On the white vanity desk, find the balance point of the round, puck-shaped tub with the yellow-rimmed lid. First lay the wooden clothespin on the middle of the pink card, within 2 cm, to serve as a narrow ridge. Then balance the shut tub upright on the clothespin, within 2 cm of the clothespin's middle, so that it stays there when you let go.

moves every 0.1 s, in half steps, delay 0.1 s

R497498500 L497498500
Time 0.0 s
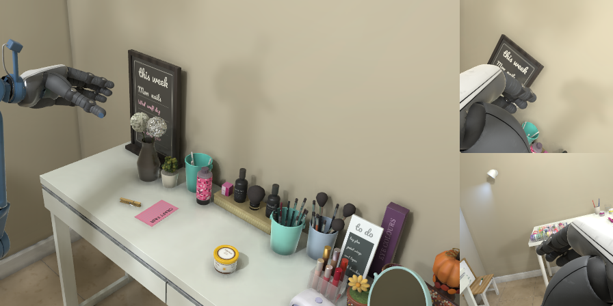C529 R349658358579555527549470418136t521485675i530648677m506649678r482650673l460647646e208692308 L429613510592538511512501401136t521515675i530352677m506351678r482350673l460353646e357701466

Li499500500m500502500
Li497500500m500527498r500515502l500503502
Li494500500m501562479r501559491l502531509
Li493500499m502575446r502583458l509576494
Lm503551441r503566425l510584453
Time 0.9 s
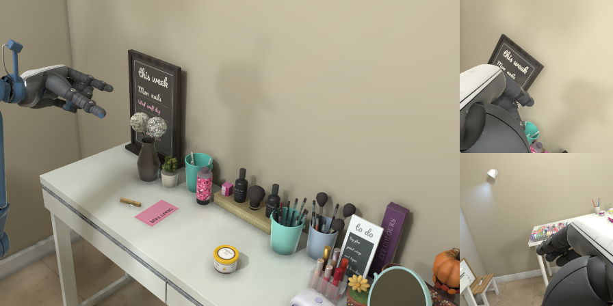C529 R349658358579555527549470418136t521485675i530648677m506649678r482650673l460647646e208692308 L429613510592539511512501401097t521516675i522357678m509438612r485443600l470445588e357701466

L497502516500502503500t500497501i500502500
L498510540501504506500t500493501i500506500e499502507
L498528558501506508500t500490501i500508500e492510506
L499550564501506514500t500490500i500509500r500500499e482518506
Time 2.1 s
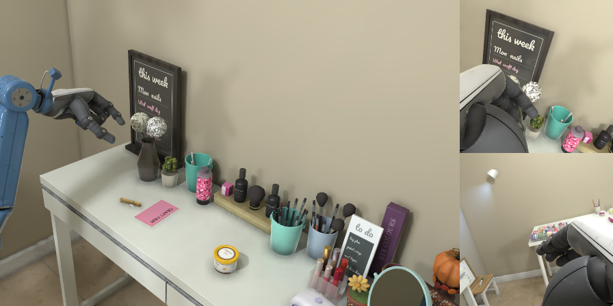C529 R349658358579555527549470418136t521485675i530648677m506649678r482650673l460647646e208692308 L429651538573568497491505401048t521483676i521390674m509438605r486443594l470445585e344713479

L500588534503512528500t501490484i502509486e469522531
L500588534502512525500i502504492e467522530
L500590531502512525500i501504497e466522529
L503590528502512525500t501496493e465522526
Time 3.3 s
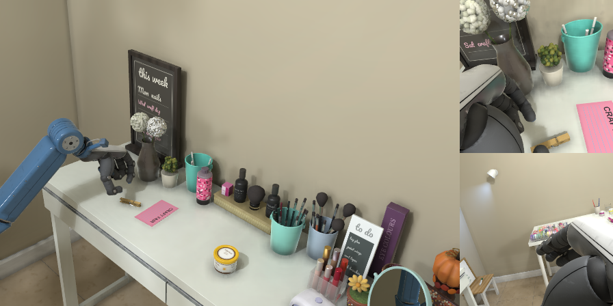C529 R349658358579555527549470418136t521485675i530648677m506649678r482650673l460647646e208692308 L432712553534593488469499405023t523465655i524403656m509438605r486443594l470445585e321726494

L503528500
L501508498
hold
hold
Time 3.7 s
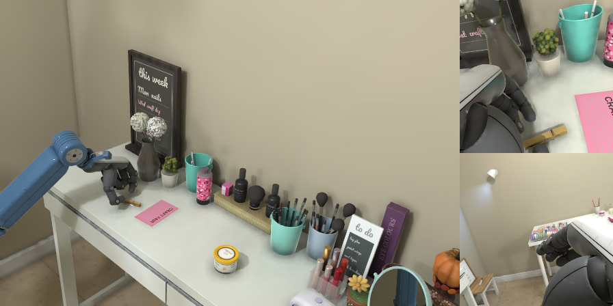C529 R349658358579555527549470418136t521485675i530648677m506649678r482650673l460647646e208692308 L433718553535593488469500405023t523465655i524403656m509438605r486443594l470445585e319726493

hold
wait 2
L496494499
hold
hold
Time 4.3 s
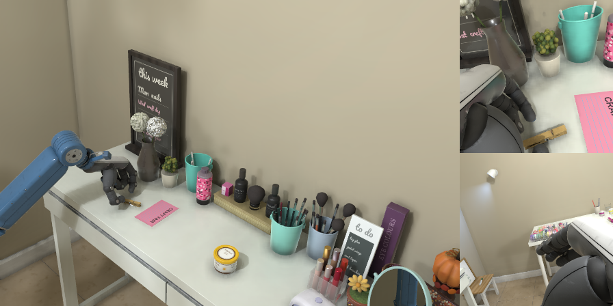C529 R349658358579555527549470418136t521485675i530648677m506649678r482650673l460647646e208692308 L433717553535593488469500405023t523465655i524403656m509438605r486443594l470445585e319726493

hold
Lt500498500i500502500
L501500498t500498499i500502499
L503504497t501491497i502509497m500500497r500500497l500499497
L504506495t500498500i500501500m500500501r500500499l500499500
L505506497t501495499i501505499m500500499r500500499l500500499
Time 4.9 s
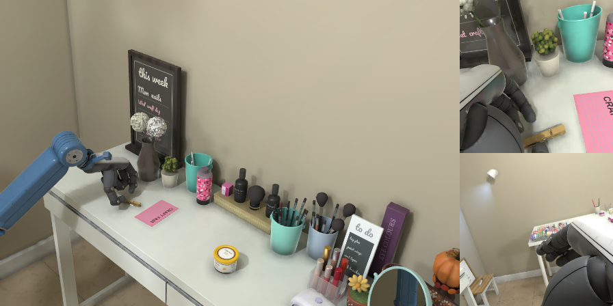C529 R349658358579555527549470418136t521485675i530648677m506649678r482650673l460647646e208692308 L433718552535593488469500405014t524459653i525409655m509438604r486443592l470444583e319727492

L504504498t500503502i499497502m500500502r500500502l500501502
L501506498r500500501
L498508499i499497501
L497508500t500501500
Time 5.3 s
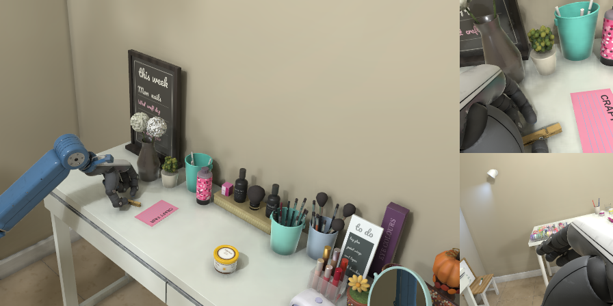C529 R349658358579555527549470418136t521485675i530648677m506649678r482650673l460647646e208692308 L435720552535593488469500405017t524461655i524406657m509439606r486443594l469445585e318727492

L499508502
L500508500
L498508499
L497508500
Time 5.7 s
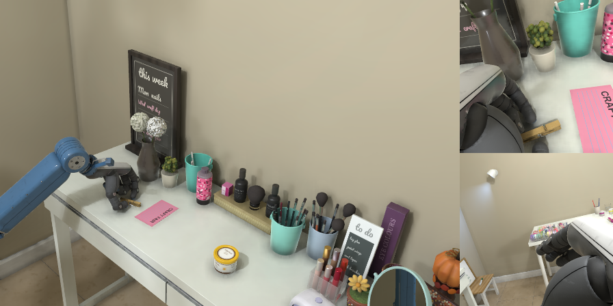C529 R349658358579555527549470418136t521485675i530648677m506649678r482650673l460647646e208692308 L435723552535593488469500405018t524461655i524406657m509439606r486443594l469445585e317727491

L497508500
L497496500
hold
hold
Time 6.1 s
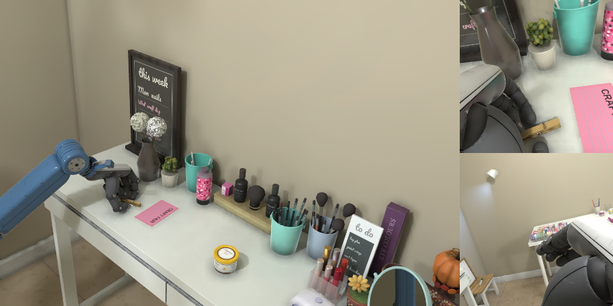C529 R349658358579555527549470418136t521485675i530648677m506649678r482650673l460647646e208692308 L435724552535593488469500405018t524461654i524406656m509439606r486443594l469445585e317727491

L498498499
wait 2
Lt500499500
L497496500500502500500t500496500i500504500
Lt500495500i501505500
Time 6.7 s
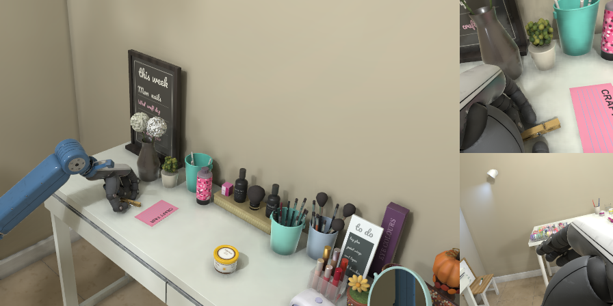C529 R349658358579555527549470418136t521485675i530648677m506649678r482650673l460647646e208692308 L435724552535593488468500405016t524460655i524406656m509439606r486443594l469445585e317727491

Li501505500
L498498499t500498500i501505500
Li500505500
Lt500498500i500505500
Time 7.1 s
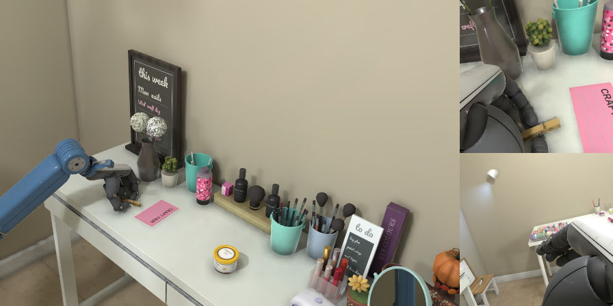C529 R349658358579555527549470418136t521485675i530648677m506649678r482650673l460647646e208692308 L435724552535593488468500405009t524456654i525413657m509439606r486443594l469445585e317727491

Lt500497500i500505500
Lt500496500i501505500
L497498500t500496500i501505500
L497500500t500496500i501505500
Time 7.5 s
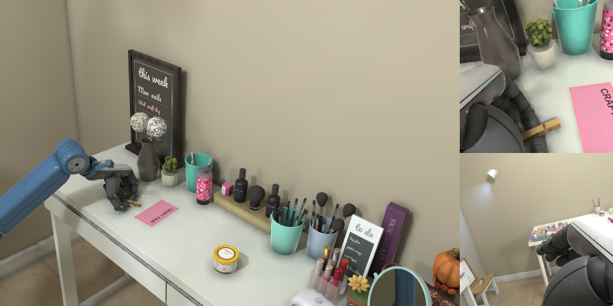C529 R349658358579555527549470418136t521485675i530648677m506649678r482650673l460647646e208692308 L435724552535593488468500405002t525452654i526419657m509439606r486443594l469445585e317727491

Lt500497500i500505500
Lt500496500i500505500
Lt500500499i500501498m500500499l501500499
Lt500497498i500503497m500500496r500500497l501499497
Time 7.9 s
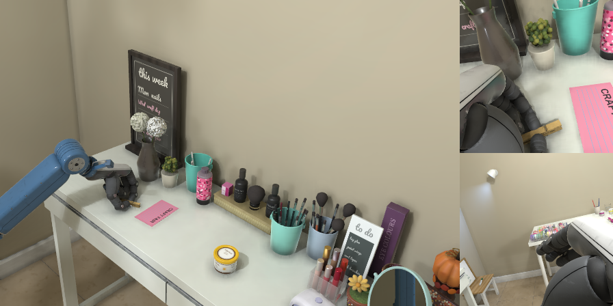C529 R349658358579555527549470418136t521485675i530648677m506649678r482650673l460647646e208692308 L435724552535593488468500405000t525450655i526422657m509439605r486443594l470445585e317727491

Lt500496498i501505497m500501495r500500496l501499496
Lt500498499i501503499m500500495r500500496l501499496
Lt500497499m500500495r500500496l501499496
L497500500t500499500i500501499m500500495r500500496l501499497
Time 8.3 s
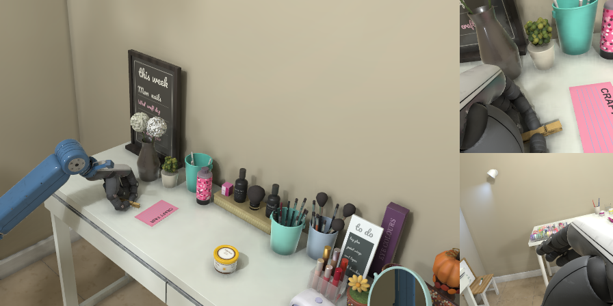C529 R349658358579555527549470418136t521485675i530648677m506649678r482650673l460647646e208692308 L435724552535593488468500405000t525450654i527423656m509439599r486443589l470443579e317727491

Lm500500496r500499496l500499497
Lm500499497l500499497
Li500502499m500498498r499499497
Lt499498500i500503499m500499497r499499497l500499498
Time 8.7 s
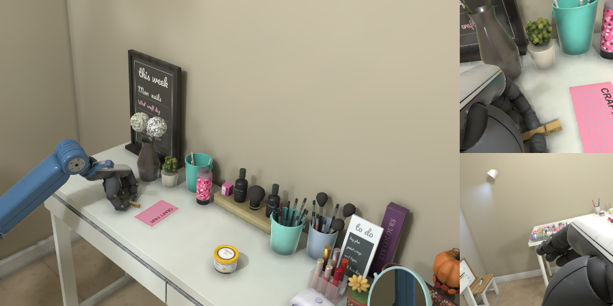C529 R349658358579555527549470418136t521485675i530648677m506649678r482650673l460647646e208692308 L435724552535593488468500405000t525450654i526422656m509438594r486442584l470442576e317727491

Lt500497499m500499497l500499498
Li501504498m500499497r500498497l500499498
L498498499t500496499m500499498
L501488498i501504498r500498498l500500499
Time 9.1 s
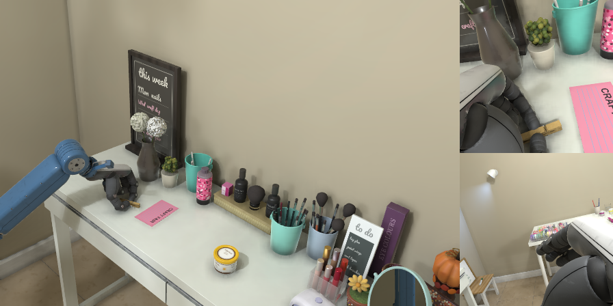C529 R349658358579555527549470418136t521485675i530648677m506649678r482650673l460647646e208692308 L435724552535593488468500405000t525449653i526422656m509436590r486440581l469441573e317727491

L504472498t500495499i501505498m500500499
L516458493t500497499i500504499
L536450485t500499500i500502500m500501501r500500501l501500501
L559458476500502500500t500498500i500503499m500501503r500501502l501501502
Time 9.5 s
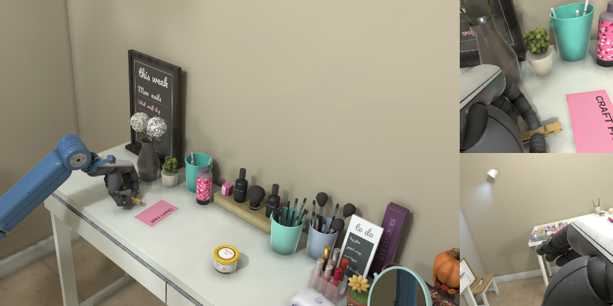C529 R349658358579555527549470418136t521485675i530648677m506649678r482650673l460647646e208692308 L439717550535593488468500405000t524449654i526422657m509436590r486439580l469441573e323725491

L577474467m500501503r500501502
L577496467500502500500m500500503r500501502l501501502e549476497
L567514472501502498500t501497499
L547526481t501497498i501504498m500499500r499499500l501500500
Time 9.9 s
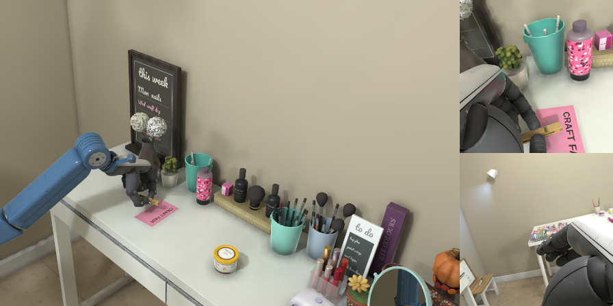C529 R349658358579555527549470418136t521485675i530648677m506649678r482650673l460647646e208692308 L455716544534593488467500406000t524449655i526422657m509437593r486441583l469442576e335720491

L523530491t501496498m500499498r499499498l500499498
L507522495i501505497m500499497r500499497
Lt501495498l500499498
Lt500497499i500503498
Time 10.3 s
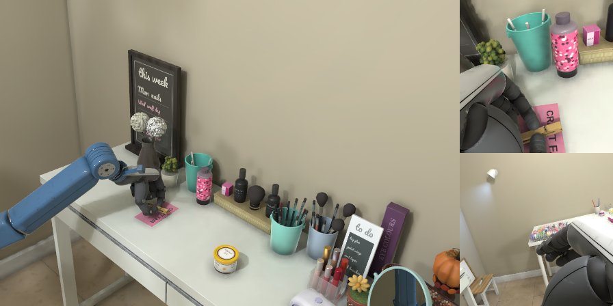C529 R349658358579555527549470418136t521485675i530648677m506649678r482650673l460647646e208692308 L459721542534593488466500406000t525449654i526423656m509436591r486440581l469441573e334720490

Lt500498500i500502499m500501501r500500501l501500501
L497498500m500501503r500500502l501501502
L497500500r500501503l501501502
L497506500m500500503l501501502
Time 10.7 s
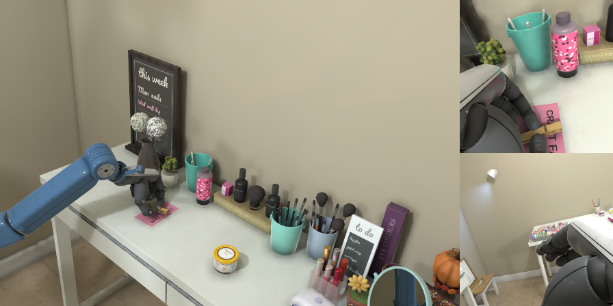C529 R349658358579555527549470418136t521485675i530648677m506649678r482650673l460647646e208692308 L459721542535593488466500406000t524450655i526422657m509437593r486440583l469442575e334720490

L497508500
L497508500
L498506499
L498508499
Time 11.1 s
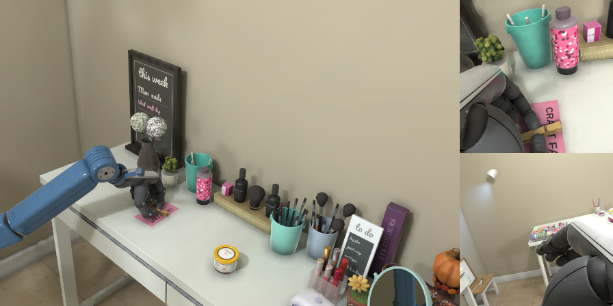C529 R349658358579555527549470418136t521485675i530648677m506649678r482650673l460647646e208692308 L459723542535593488466500406000t524449654i526422657m509437594r486441584l470442576e333720489

L497496500i501503498
Lt500498499m500500499
Ll500500499
Li500503499r499499499
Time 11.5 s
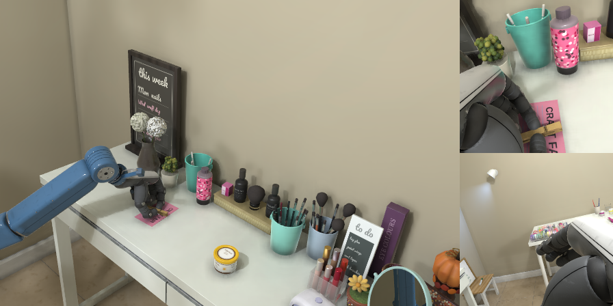C529 R349658358579555527549470418136t521485675i530648677m506649678r482650673l460647646e208692308 L459723542535593488466500406000t524449654i527422656m509437594r486441584l470442576e333720489

hold
hold
L498494499t500499500i500502499
Lt500499500i500500499
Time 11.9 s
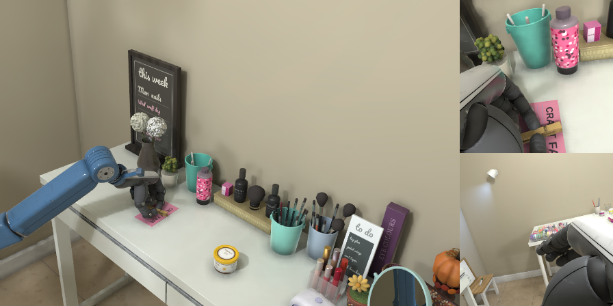C529 R349658358579555527549470418136t521485675i530648677m506649678r482650673l460647646e208692308 L458723542535593488466500406000t524450654i526422657m510437593r485440583l469442575e333720489

L499492502t500501500i500499500
L497488500
L497478500t500501500i500499500
L500466497t500502500i500499500
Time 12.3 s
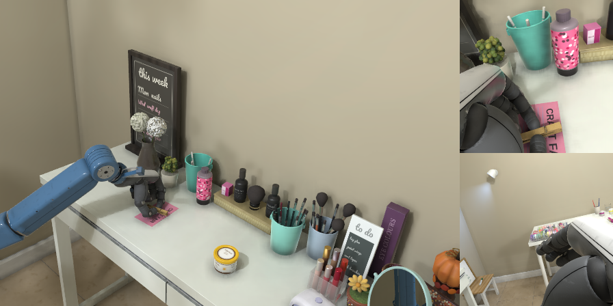C529 R349658358579555527549470418136t521485675i530648677m506649678r482650673l460647646e208692308 L458721542535593488467500406001t524451654i526421657m509437593r485440583l469442575e334720489

L505446491t500505500i499495500
L513432482t500508500i499490500m500500503r501502504l500501502
L530426467t500510500i499488499r500502506l500500504
L545432452500502500500t500510501i499488500m499500508r500500505l500501505e558462486
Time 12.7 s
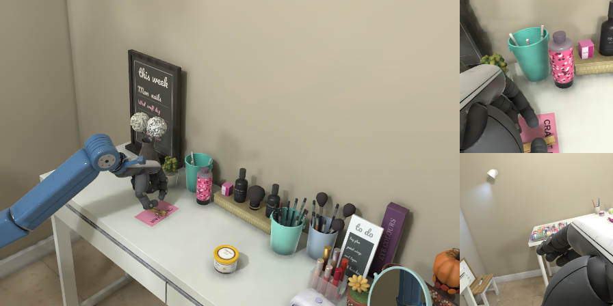C529 R349658358579555527549470418136t521485675i530648677m506649678r482650673l460647646e208692308 L462708538535593488467500406014t524459654i525411656m509437596r486442587l469443577e342715487

L555444437t499510503i499489500m499500508r500499505l500500504e555462481
L558454434498502499500t498510508i498490504m500501507r500500503e550462474
L562464429498502496500t496510514i498493508r500500503l501500502e542464468
L563472427498502496500t498506514i498494513r500501502l501500502
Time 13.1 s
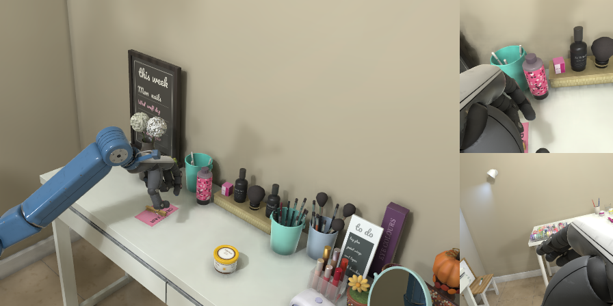C529 R349658358579555527549470418136t521485675i530648677m506649678r482650673l460647646e208692308 L475699524535593487466500406034t521473664i523397661m509438605r486441592l469443582e353707482

L564478426498502496500t502511513i499494515
L566482427499502494500t501512508i499488512r500501501l501501501
L564488426499504494500t502512503i500487506r500501501l501501501
L564492426497504495500t502510500i500488501
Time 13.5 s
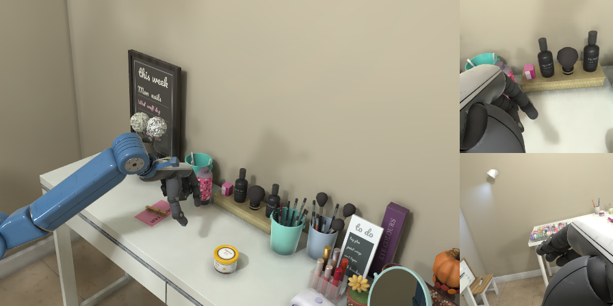C529 R349658358579555527549470418136t521485675i530648677m506649678r482650673l460647646e208692308 L490696508537592486464500407056t522487677i521382678m509438605r486443594l470444584e361699475

L564498426497502495500l500500501
L564502426t501502500i500497500
L559510429499502494500t497499500e524468481
L551516438
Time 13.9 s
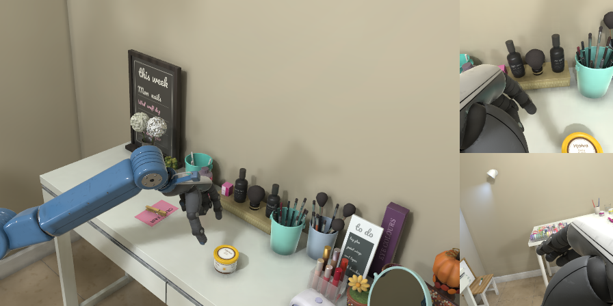C529 R349658358579555527549470418136t521485675i530648677m506649678r482650673l460647646e208692308 L505697492538591485463500407064t523492677i521376678m509438605r486443594l469444585e368690469

L537524455
L524522471
L510514488
L500502497
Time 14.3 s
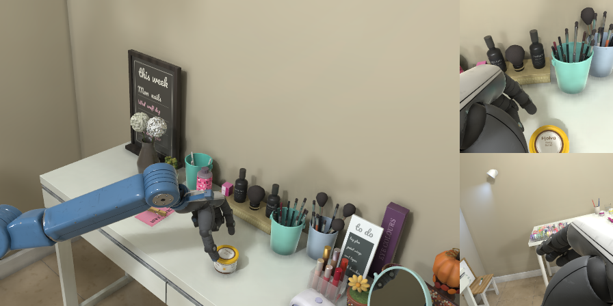C529 R349658358579555527549470418136t521485675i530648677m506649678r482650673l460647646e208692308 L511702485539591485463500407063t521492677i521376678m509438605r486443594l469444585e370687467

hold
hold
L497498500
Lt500502501i500496501
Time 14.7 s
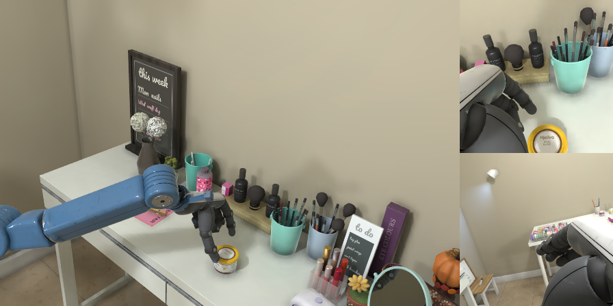C529 R349658358579555527549470418136t521485675i530648677m506649678r482650673l460647646e208692308 L511702485539591484462500407063t521492677i521376678m509438605r486443594l469444585e369687467

Lt500510501i500488501
Lt500518500i500485500
Lt500519498i500484498
Lt500512497i500489497
